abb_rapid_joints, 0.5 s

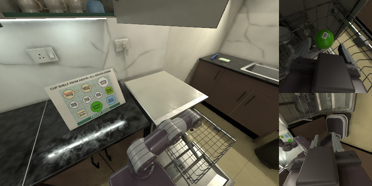R joints 59 34 21 87 -158 -79 109, 289 -405 814, 1 70 -71, -1 -71 -70, 42. L joints 2 76 9 60 -101 35 134, 682 332 651, 54 58 -61, 73 -69 -1, 94. Torso joints 545. Base. Head 60 40. Camera -15 72 1431, 38 66 -64, 87 -50 0
T_ROB_R: MoveAbsJ [58.9,33.7,21.0,86.6,-157.5,-79.3,109.4], vmax, fine, tool0;
T_ROB_R: g_MoveTo 41.9;
T_ROB_L: MoveAbsJ [1.6,75.7,8.7,60.3,-100.8,35.1,134.3], vmax, fine, tool0;
T_ROB_L: g_MoveTo 94.0;
Set_torso [545.0];
Set_base [0.0,0.0,0.0];
Set_head [60.0,40.0];

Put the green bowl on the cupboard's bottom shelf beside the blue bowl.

T_ROB_L: MoveAbsJ [3.4,80.9,5.5,54.9,-97.8,33.4,128.8], vmax, fine, tool0;
Set_base [0.1,-0.2,0.0];
Set_head [59.9,40.0];
